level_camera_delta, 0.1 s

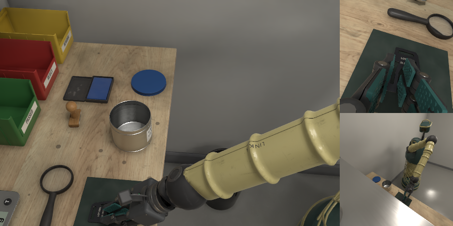R -119 729 322, -70 71 6, 9 0 100, 17. Camera 763, 1 75 66, 100 -1 0

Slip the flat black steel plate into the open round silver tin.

R500483508500502498483
